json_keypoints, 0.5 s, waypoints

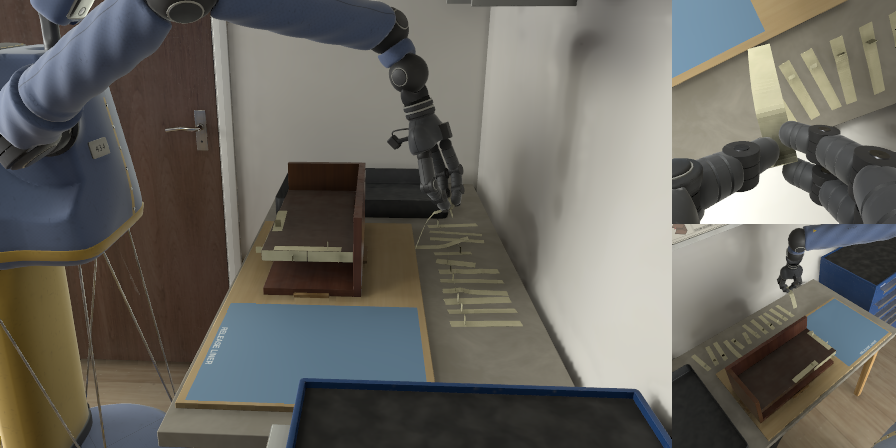R 957 -237 259, 32 -10 -94, 46 88 6, 0, tips 0 -15 175, 15 6 178, -15 10 176. Base. Camera 815 -1462 649, -6 94 -34, 100 7 0
{"arm": {"points": [918.2, -224.7, 372.2, 951.9, -246.0, 258.6, 961.4, -227.9, 259.9], "thumb": [0.0, -15.3, 175.0], "index": [15.2, 5.5, 177.6], "middle": [-15.2, 9.9, 175.9]}, "base": [0.0, 0.0, 0.000]}

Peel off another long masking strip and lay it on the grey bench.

{"arm": {"points": [978.8, -287.4, 312.1, 1003.9, -307.5, 196.0, 1011.4, -289.0, 196.2], "thumb": [0.0, -8.4, 172.1], "index": [15.2, -1.5, 174.6], "middle": [-15.2, 7.1, 174.9]}}
